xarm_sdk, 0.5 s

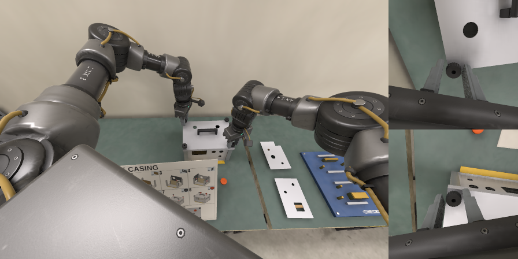R 533 65 155, 0 0 -100, -80 60 0, 32. L 546 339 155, 0 0 -100, -98 -17 0, 32. Base. Camera 116 37 734, 54 31 -78, 49 -87 0
right.set_servo_cartesian([533.2, 65.4, 155.2, 180.0, 0.1, -126.9])
right.set_gripper_position(249)
left.set_servo_cartesian([546.1, 338.8, 155.3, -180.0, 0.0, -80.0])
left.set_gripper_position(249)
base.move(0.0, 0.0, 0.0)

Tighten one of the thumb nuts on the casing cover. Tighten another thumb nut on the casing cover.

right.set_servo_cartesian([533.0, 64.9, 155.7, 180.0, 0.0, -56.1])
left.set_servo_cartesian([546.2, 339.3, 155.3, -180.1, 0.0, -9.3])
left.set_gripper_position(245)
base.move(0.1, 0.0, 0.0)
